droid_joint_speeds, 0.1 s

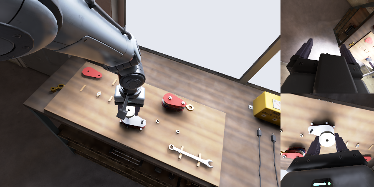R joints 8 127 -59 110 -34 20 103, 206 -650 101, 0 0 -100, 9 100 0, 48. L joints 129 -3 -115 66 -84 46 153, 527 -7 349, 0 0 -100, 0 -100 0, 94. Torso joints 547. Camera -86 -631 632, 57 -10 -82, -5 -99 9

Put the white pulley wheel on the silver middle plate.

[-0.02, -0.06, -0.01, -0.05, 0.02, -0.02, -0.02, 0.57, 0.00, 0.00, 0.00, -0.01, 0.00, 0.00, 0.00, 0.00, 0.000]
